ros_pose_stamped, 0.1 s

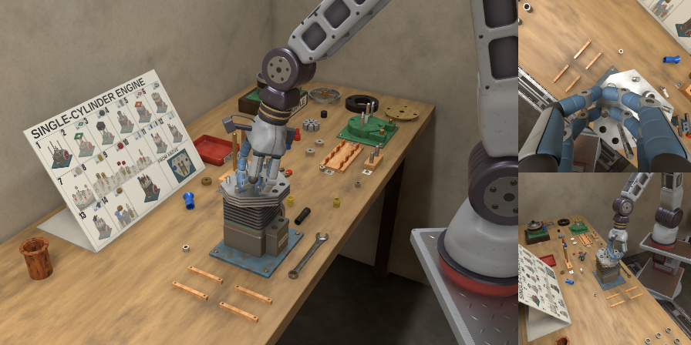R 723 -135 191, 28 3 -96, 20 -98 3, 0, tips 19 -9 142, 18 4 140, -18 14 145, -18 -14 145. Base. Camera 752 757 761, -4 -85 -52, -100 5 0
pose: {position: {x: 0.7229, y: -0.1355, z: 0.1913}, orientation: {x: -0.985, y: -0.099, z: -0.143, w: 0.001}}
gripper: {position: 0.0000}
thumb: {thumb_x: 0.0187, thumb_y: -0.0095, thumb_z: 0.1419}
index: {index_x: 0.0184, index_y: 0.0045, index_z: 0.1396}
middle: {middle_x: -0.0184, middle_y: 0.0139, middle_z: 0.1453}
ring: {ring_x: -0.0184, ring_y: -0.0136, ring_z: 0.1451}
base: {forward: 0.0000, left: 0.0000, turn_left: 0.000}

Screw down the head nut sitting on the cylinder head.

pose: {position: {x: 0.7211, y: -0.1311, z: 0.1918}, orientation: {x: -0.954, y: -0.256, z: -0.157, w: 0.013}}
thumb: {thumb_x: 0.0187, thumb_y: -0.0080, thumb_z: 0.1419}
index: {index_x: 0.0184, index_y: 0.0040, index_z: 0.1390}
middle: {middle_x: -0.0184, middle_y: 0.0128, middle_z: 0.1446}
ring: {ring_x: -0.0184, ring_y: -0.0116, ring_z: 0.1442}
